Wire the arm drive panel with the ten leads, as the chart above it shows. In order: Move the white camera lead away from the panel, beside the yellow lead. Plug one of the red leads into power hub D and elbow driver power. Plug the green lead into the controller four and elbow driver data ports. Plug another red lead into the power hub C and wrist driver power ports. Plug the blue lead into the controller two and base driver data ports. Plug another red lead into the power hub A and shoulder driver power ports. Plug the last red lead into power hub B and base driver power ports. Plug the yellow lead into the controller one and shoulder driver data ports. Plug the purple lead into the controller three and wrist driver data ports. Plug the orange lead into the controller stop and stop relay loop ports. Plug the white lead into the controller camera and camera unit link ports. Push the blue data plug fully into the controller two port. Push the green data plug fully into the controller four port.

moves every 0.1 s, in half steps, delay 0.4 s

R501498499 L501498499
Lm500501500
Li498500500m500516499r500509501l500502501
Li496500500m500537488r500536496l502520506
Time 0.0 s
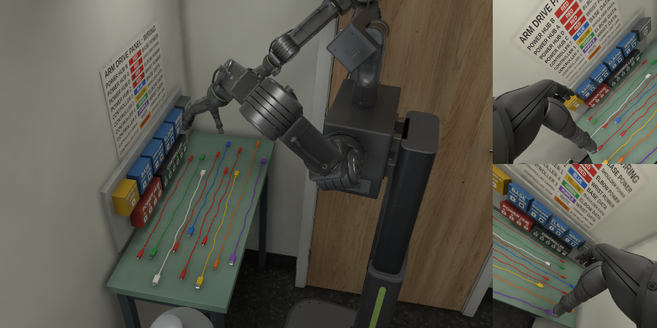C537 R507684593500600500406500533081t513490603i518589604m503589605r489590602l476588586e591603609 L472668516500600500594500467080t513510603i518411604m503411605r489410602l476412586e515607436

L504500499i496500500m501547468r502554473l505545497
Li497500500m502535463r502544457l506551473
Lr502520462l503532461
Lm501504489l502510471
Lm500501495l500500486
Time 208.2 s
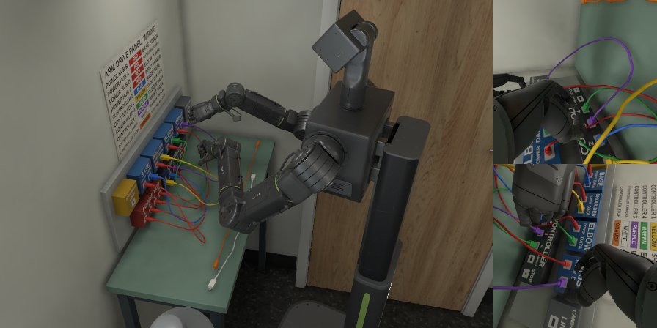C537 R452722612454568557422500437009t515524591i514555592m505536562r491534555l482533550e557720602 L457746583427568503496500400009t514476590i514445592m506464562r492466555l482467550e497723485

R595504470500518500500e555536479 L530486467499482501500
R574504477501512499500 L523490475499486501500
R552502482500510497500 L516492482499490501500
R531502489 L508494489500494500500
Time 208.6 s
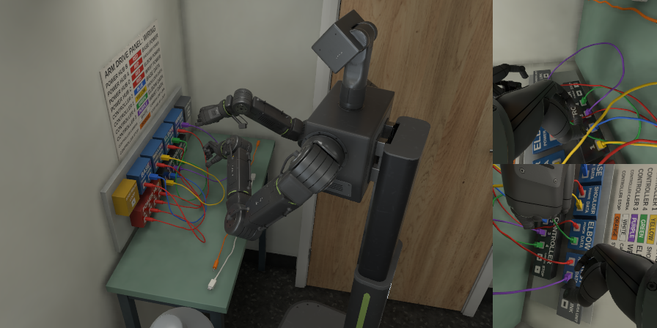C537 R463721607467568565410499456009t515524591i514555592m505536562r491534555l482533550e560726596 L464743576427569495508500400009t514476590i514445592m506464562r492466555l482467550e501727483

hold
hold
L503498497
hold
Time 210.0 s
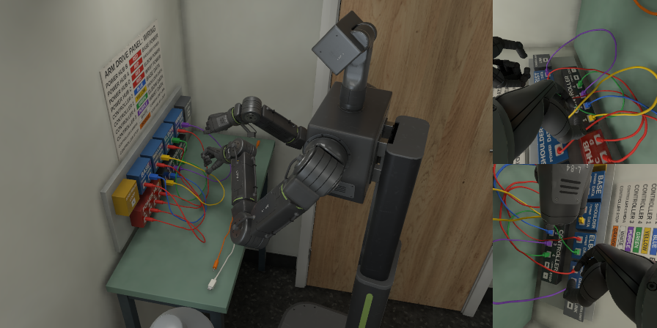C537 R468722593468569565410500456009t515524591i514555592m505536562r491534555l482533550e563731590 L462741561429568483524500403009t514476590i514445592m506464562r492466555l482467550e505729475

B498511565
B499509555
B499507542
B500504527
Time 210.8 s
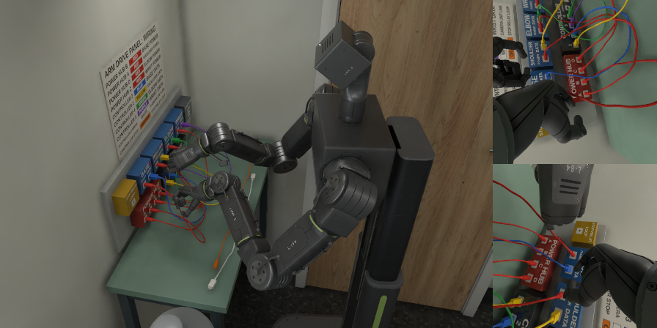C537 R442722539447568550431500427009t515524591i514555592m505536562r491534555l482533550e532731570 L448741506439568460556500417009t514476590i514445592m506464562r492466555l482467550e518729442

hold
R504498499t500499500i500501500
R509502511500502500500 L507500496
R517506528500506500500 L514502494
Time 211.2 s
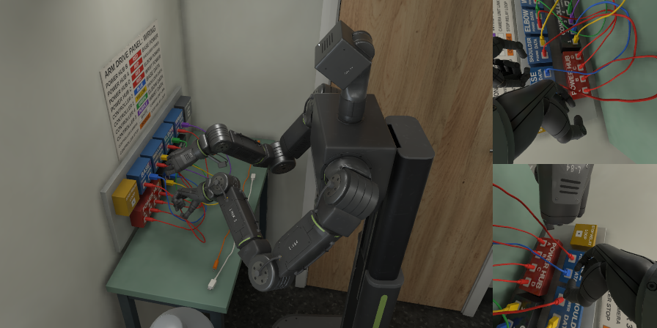C537 R442722538447569550432500427009t515524591i514555592m505536562r491534555l482533550e531731568 L448741506440568459557500418009t514476590i514445592m506464562r492466555l482467550e519729440

R528510551500508500500 L523504491
R541512569500512500500 L528504489500502500500
R554516590500516500500 L537506486
R562520607500520500500 L544508482
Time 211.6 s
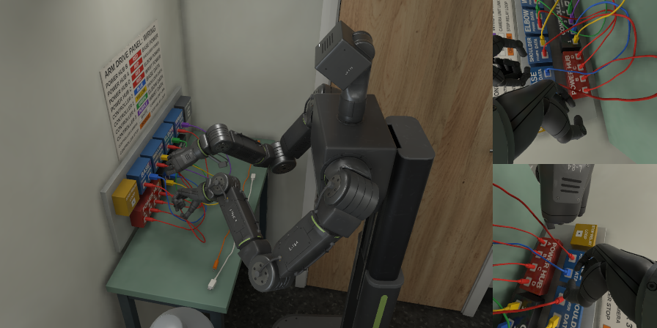C537 R442722539447569550431500427010t515524591i514556592m505536562r491534555l482533550e531731569 L448741505440568459557500418009t514476590i514445592m506464562r492466555l482467550e519729440

R570524620501522501500 L548510480500502500500
R571526627503522500500 L548510477
R572526629503522500500e608486556 L548510477500502500500
R572524626501522499500 L549512476500502500500e541518476
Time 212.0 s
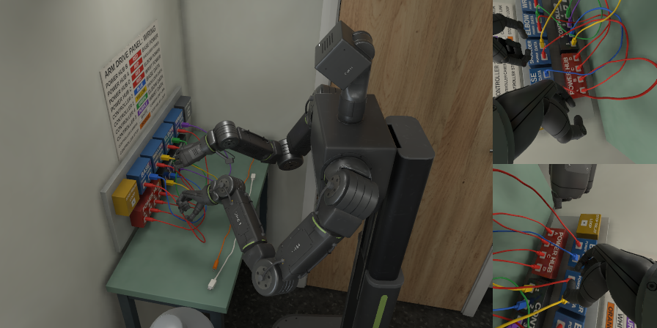C537 R449724550450569553427500432010t515524591i514556592m505536562r491534555l482533550e538732574 L452742504439568459556500417009t514476590i514445592m506464562r492466555l482467550e522731438

R572526626501522499500 L549510476500504500500e554522483
R574526627501524499500 L549510476e565526491
R574526627503524500500 L549508479e571526497
R574526630503524500500 L549510479e574526500
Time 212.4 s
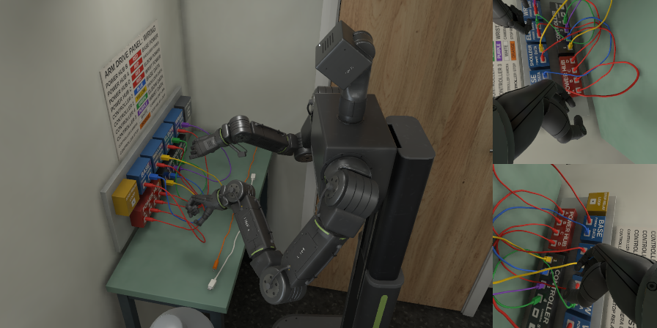C537 R461729573457569559419500442010t515524591i514556592m505536562r491534555l482533550e559731587 L461744500439568460555500416009t514476590i514445592m506464562r492466555l482467550e528733432

R574526630503524500500 L548514477e575522501
R574526630500522500500 L545518477499498501500e566518496
R574526630501524499500 L537526477499494501500e555512496
R574526630503524500500 L528532480499490501500e542508497
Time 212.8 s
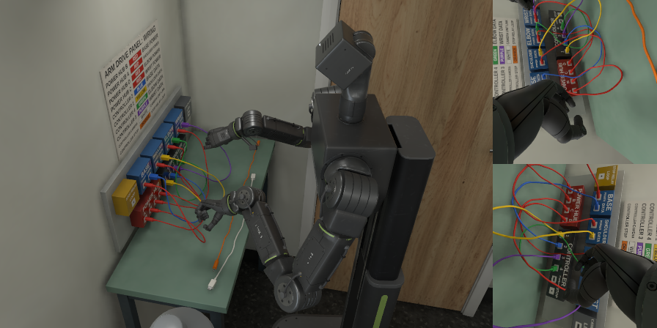C537 R471733590464569563413500450010t515524591i514556592m505536562r491534555l482533550e572728591 L467746497438569461553500415009t514476590i514445592m506464562r492466555l482467550e536737431

R572526629503524500500 L518538482500484500500
R574528627503524500500 L513540484500482500500
R574528627500524500500 L507542487500482500500
R574528627500524500500 L504542487500482500500
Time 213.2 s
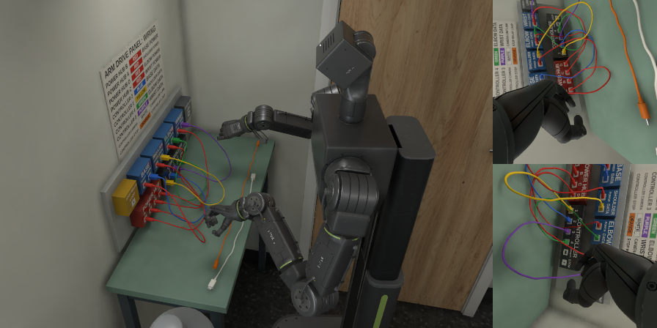C537 R482737611472569567408500461010t515524591i514556592m505536562r491534555l482533550e586722593 L474749494438568460555500416009t514476590i514445592m506464562r492466555l482467550e547740430

R574526627500522500500 L504540487500482500500
R572528626503522500500 L504540487500482500500
R568542619503524500500 L504542487500482500500
R562562605503524500500 L504542487500482500500
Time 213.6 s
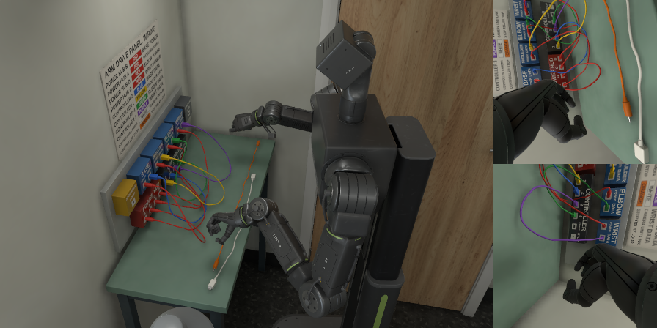C537 R494742631480569570404500472010t515524591i514556592m505536562r491534555l482533550e596718593 L475755492442568455562500422009t514476590i514445592m506464562r492466555l482467550e552741431

R548584579501522499500 L504540487500482500500
R535598552501520499500 L503536489500484500500
R524598530500516500500 L501530490500486500500
R517586517500514500500 L501524493500488500500
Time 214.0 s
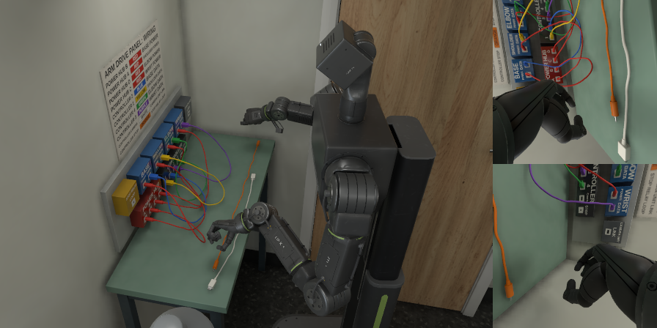C537 R506749653489568572401500486010t515524591i514556592m505536562r491534555l482533550e600714594 L476763490448568449570500429009t514476590i514445592m506464562r492466555l482467550e555741433

R511564508500510500500 L501518493
R508542506 L503512494500494500500
R504522501
R503510500
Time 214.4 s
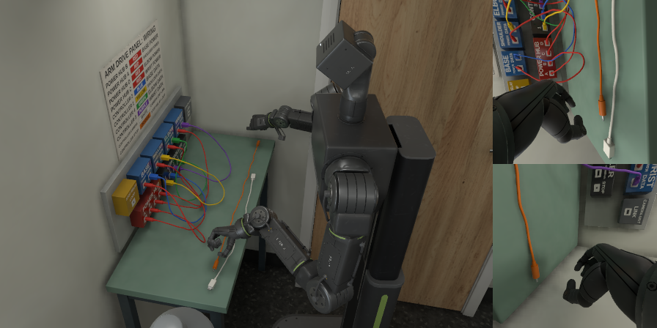C537 R511763660496568573400500495010t515524591i514556592m505536562r491534555l482533550e597719591 L476768488452568445576500435009t514476590i514445592m506464562r492466555l482467550e557742436

L501500499
R501500499
hold
hold
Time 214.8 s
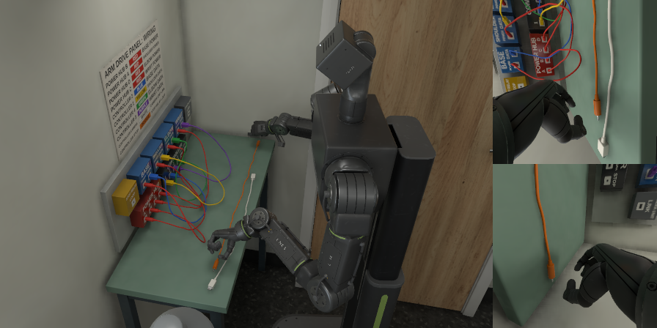C537 R512769661498568573400500498010t515524591i514556592m505536562r491534555l482533550e595721589 L477769488454568443578500437009t514476590i514445592m506464562r492466555l482467550e558742436

hold
hold
R499498499
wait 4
Re490518482
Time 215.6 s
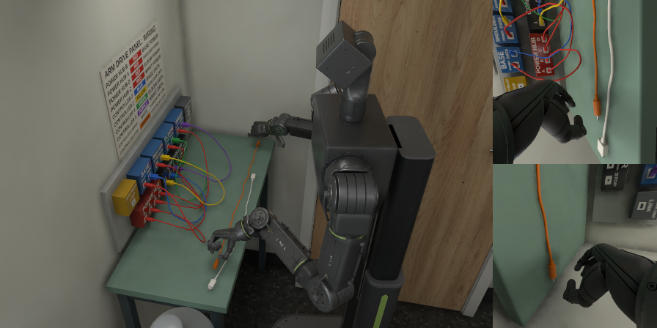C537 R512769661498568573400500498010t515524591i514556592m505536562r491534555l482533550e595722589 L477769488454568443578500437009t514476590i514445592m506464562r492466555l482467550e558742436

Re474540458
R501498499e457560435
Re440568424
Re423568418
Re407564415
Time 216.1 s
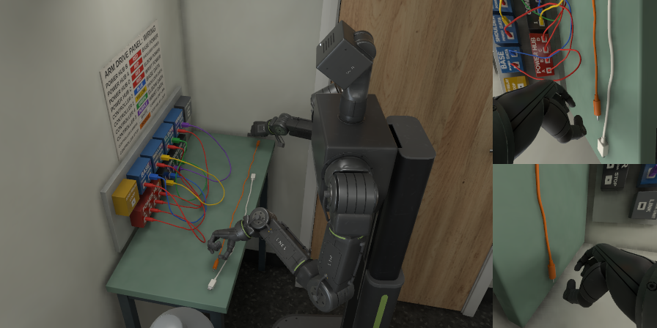C537 R511769661498568573400500498010t515524591i514556592m505536562r491534555l482533550e594722589 L477769488454568443578500437009t514476590i514445592m506464562r492466555l482467550e558742436

Re391556417
Re378546421
Re387530435
hold
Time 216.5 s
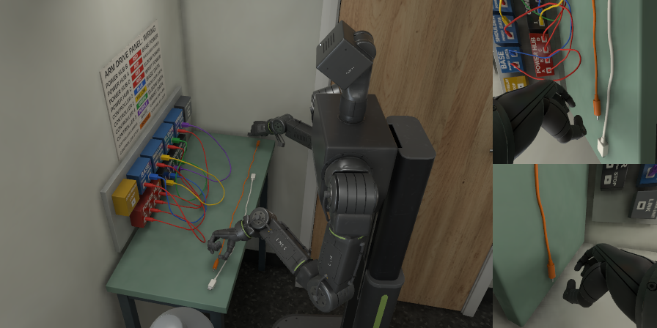C537 R512769662498568573400500498010t515524591i514556592m505536562r491534555l482533550e586732579 L477769488454568443578500437009t514476590i514445592m506464562r492466555l482467550e558742436

R501500496
hold
hold
hold
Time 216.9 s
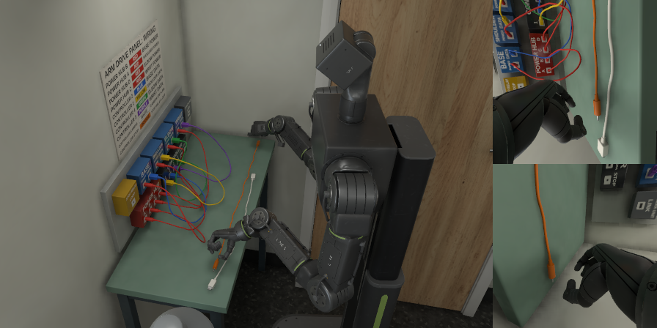C537 R511769662498568573400500497010t515524591i514556592m505536562r491534555l482533550e569739567 L477769488454568443578500437009t514476590i514445592m506464562r492466555l482467550e558742436

hold
R500508497 L501510499t500501500i500499500
R500520497 L500522500
R500532497 L499534501
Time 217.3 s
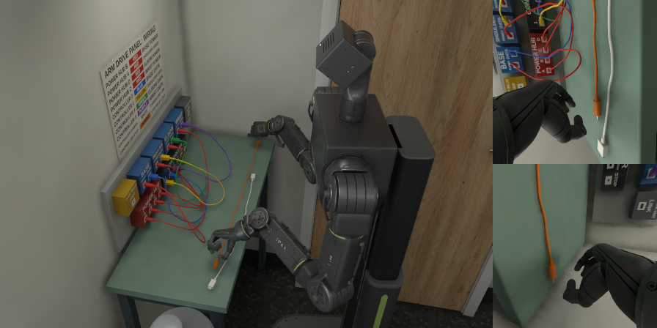C537 R511769661498568573400500498010t515524591i514556592m505536562r491534555l482533550e565740564 L477769488454568443578500437009t514476590i514445592m506464562r492466555l482467550e558742436

R501540496 L499540501t500501500
R501538496 L500542500
R503534497 L500538500
R501526499 L501528499
R501518499 L500518500
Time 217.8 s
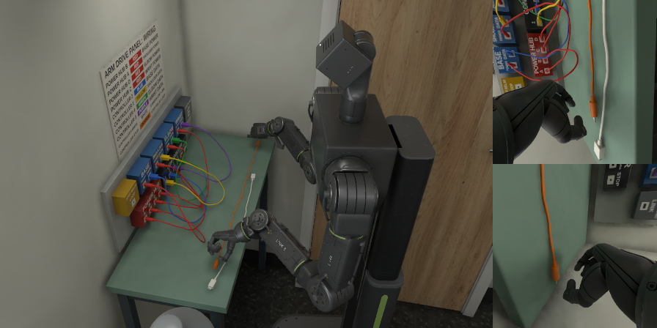C537 R511772661498568573400500498010t515524591i514556592m505536562r491534555l482533550e565740564 L476772488454568443578500437010t514477590i514444592m506464562r492466555l482467550e558742437

R501514499 L497512500
R501510499 L493506501
R501508499 L492504500
L490504499
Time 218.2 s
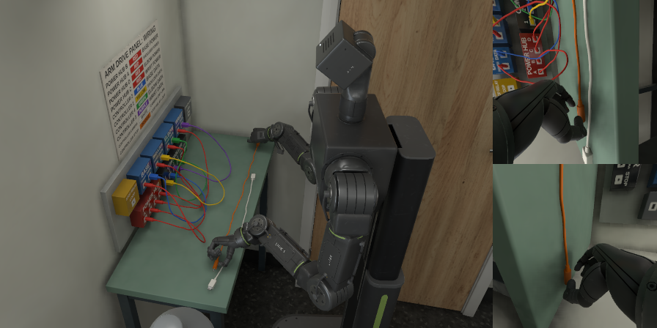C537 R511778661498568573400500498010t515524591i514556592m505536562r491534555l482533550e565740564 L476779488454568443578500437011t514477590i514444592m506464562r492466555l482467550e557742437

R503504497 L492504500
Rt500503500i500497500 Lt500497500i500503500
R501500496t500505500i501495500e493502493 Lt500495500i500505500
R500500494 L501500501i501505500
